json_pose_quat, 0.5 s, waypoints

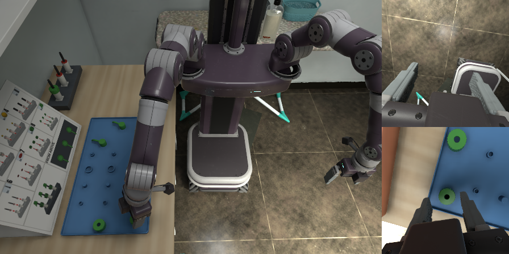R 612 -351 865, 12 -23 -97, -87 -48 0, 52. L 450 371 777, 0 0 -100, 0 -100 0, 94. Base. Camera 839 -182 1633, -59 0 -81, -1 100 1
{"right": {"position": [0.612, -0.351, 0.865], "rotation": [0.067, 0.854, -0.503, 0.112], "gripper": 0.052}, "left": {"position": [0.450, 0.371, 0.777], "rotation": [0.000, -1.000, 0.000, 0.001], "gripper": 0.094}, "base": [0.000, 0.000, 0.000]}

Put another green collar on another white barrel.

{"right": {"position": [0.611, -0.351, 0.829], "rotation": [0.066, 0.854, -0.503, 0.113]}, "left": {"position": [0.451, 0.371, 0.777], "rotation": [0.001, -1.000, 0.000, 0.001]}}
